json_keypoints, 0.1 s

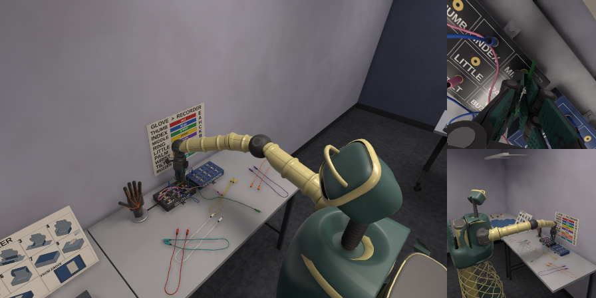R 1017 -102 85, 3 2 -100, 54 -84 0, 7. Base. Camera -9 565 1152, 58 -58 -58, -70 -72 3
{"arm": {"points": [1013.2, -104.7, 205.4, 1010.0, -90.7, 85.5, 1024.4, -113.4, 85.5]}, "base": [0.0, 0.0, 0.000]}

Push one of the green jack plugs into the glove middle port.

{"arm": {"points": [1013.6, -105.2, 205.0, 1006.2, -84.7, 85.2, 1028.7, -120.1, 85.1]}}
